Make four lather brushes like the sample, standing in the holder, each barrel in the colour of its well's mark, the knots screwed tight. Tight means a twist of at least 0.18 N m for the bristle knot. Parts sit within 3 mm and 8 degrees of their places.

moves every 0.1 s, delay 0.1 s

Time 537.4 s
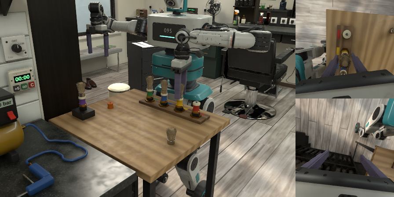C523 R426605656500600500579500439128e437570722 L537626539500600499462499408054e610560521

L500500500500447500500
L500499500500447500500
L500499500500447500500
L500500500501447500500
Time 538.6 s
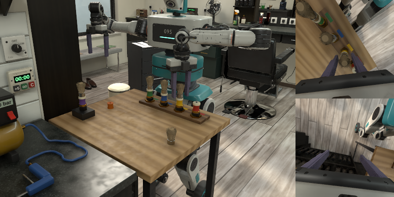C523 R427605656500600500579500439128e437571722 L538626539501600500589499546054e610558522

L500500500500471500500e501495500
L500500500500485501500
hold
L500500500500499500500
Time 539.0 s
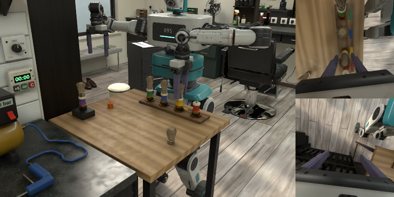C523 R426605656500600500579500439128e437570722 L538626539500600501558499581054e611557522

L500500500500500500496
hold
hold
hold
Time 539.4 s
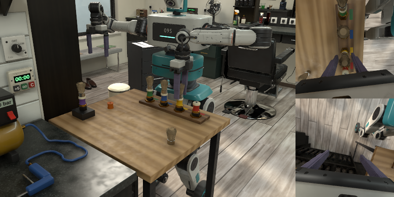C523 R427605656500600500579500439128e437570722 L538626539500600501558499581052e611557522

L500500500500500500496
hold
L500500500500500500496
hold
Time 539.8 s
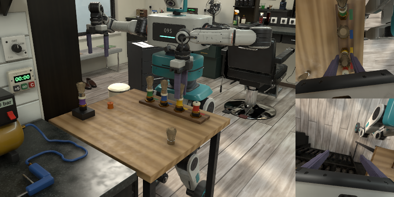C523 R426605656500600500579500439128e437570722 L538626539500600501558500581041e611557522

L500500500500500500496
hold
L500500500500500500496
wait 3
L500500500500512500500
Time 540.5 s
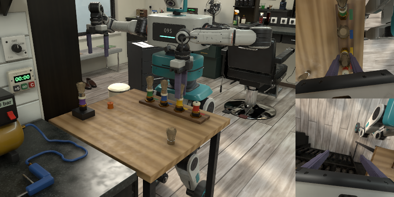C523 R426605656500600500579500439128e437570722 L538626539500600501558500581038e611557522

L500500500500526500500
L500500501500539500500
L500500501500547500500
L500500501500551499500e499500499
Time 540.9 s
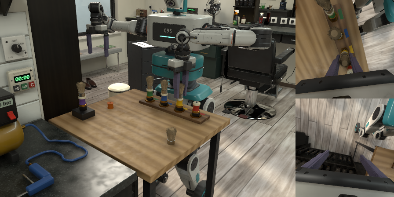C523 R426605656500600500579500439128e437570722 L538626539500600500583500556038e611558522

L501500500500552499500e499499500
L501500500500552500500e499501501
L501500500500552500500e499502500
L500500500500553499500e498502498
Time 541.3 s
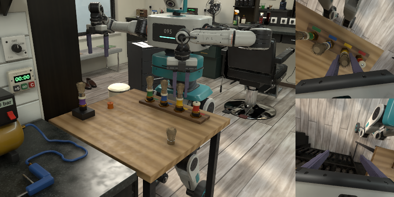C523 R426605656500600500579500439128e437571722 L538626539500600500598500481038e611558522

L500500500499553499500e498501499
L500501500499552500500e499502500
L500501500500552500500e500502500
L501501500500552500500
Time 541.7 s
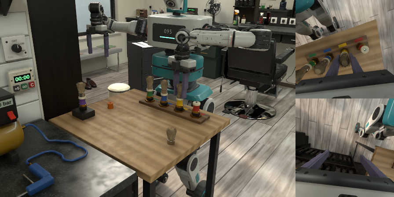C523 R427605656500600500579500439128e437571722 L537626538500600499563499422038e610559522

L500501500500552500500
L500501500500552500500
L500501501500552500500
L501501501500552500500e500500500
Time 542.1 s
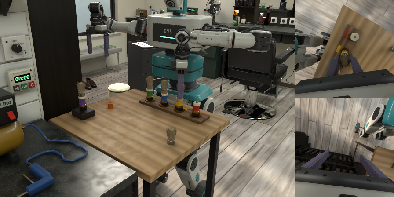C523 R426605656500600500579500439128e437571722 L537626538500600500479500402038e610561521

L500501501500553500500e500499500
L500501500500553500500e500501500
L501501499500552499500e500501500
L501501499500552499500
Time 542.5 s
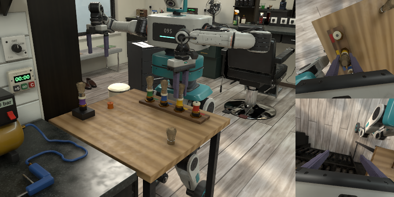C523 R427605656500600500579500439128e437571722 L537626539499600499415499448038e610561521

L500501500500552500500
L500501500501552500500
L500501499500552500500
L499501499500552500500e500499500
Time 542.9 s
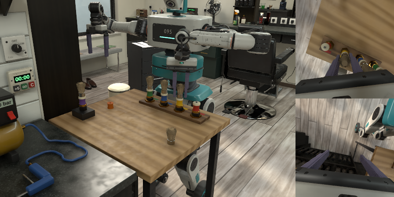C523 R427605656500600500579500439128e437571722 L537626539500600500403500524038e610562521

L499501499500552500500
L500501500500552500500
L500501500500551500500
L500501500500543500500
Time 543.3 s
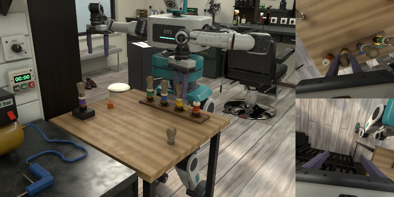C523 R427605656500600500579500439128e437572722 L537627539500600500449500586038e610563521

L500501500500531500500e501499500
L500501500500517500500
hold
hold
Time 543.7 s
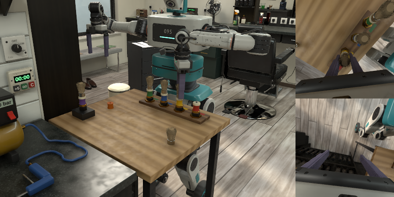C523 R426605656500600500579500439128e437571722 L537627539500600500495500600038e610563521

hold
L500500500501500500516
hold
hold
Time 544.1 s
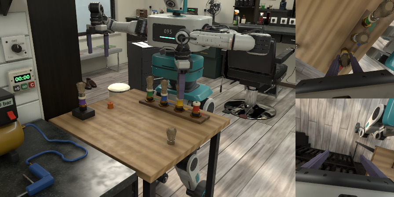C523 R427605656500600500579500439128e437571722 L537627539500600501496500600041e610563521

hold
L500500500500495500500
L500500499500488500500
L500500499500476500500
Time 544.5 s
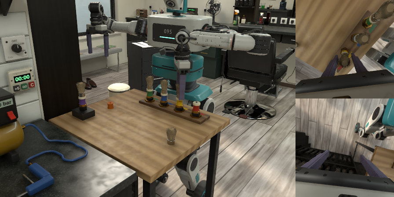C523 R426605656500600500579500439128e437571722 L537627539500600501491499600054e610563521

L500500500500460500500
L500500500500450500500e500498500
L500500500500447500500e500496500
Re500501500 L500500500500447500500e499496500
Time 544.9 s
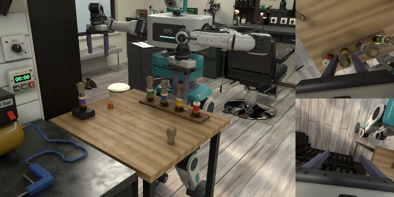C523 R426605655500600500579500439128e437571722 L537626539500600501434499575054e610563521

L500500500500447500500e499498501
Re499502499 L499500500500447500500e499498501
L499499500500447500500
L500500500500447500500
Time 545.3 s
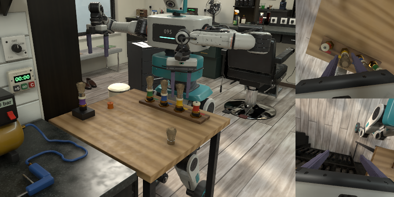C523 R426605656500600500579500439128e437571722 L537627539499600500400499504054e610562521

L500501500500447499500
L500500500500447499500
L500500500500447500500e500497500
Re500500500 L500500500500447500500e501495500
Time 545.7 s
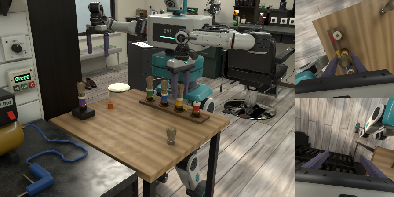C523 R426605656500600500579500439128e437571722 L537627538500600500422500438054e610562521

L500501500500446500500e500497500
L500501500500447500500e500498501
L500500500500447500500e500497501
L500499501500447500500e500498500
